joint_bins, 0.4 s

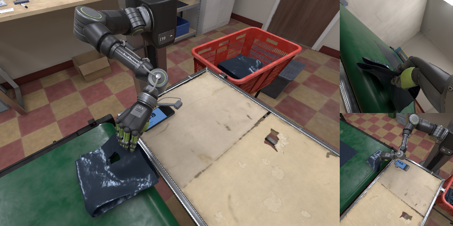R joints 134 61 29 97 -141 -81 102, 541 -455 115, 12 -50 -86, 43 -75 50, 3, tips 15 41 112, 26 59 112, 8 60 115, -11 58 112, -28 55 99. Torso joints 655. Camera 791 -499 547, -50 38 -78, 61 79 -1

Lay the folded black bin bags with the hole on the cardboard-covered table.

126 124 130 126 131 127 129 0 128 130 128 128 128 128 128 127 128 128 128 128 128 128 128 128
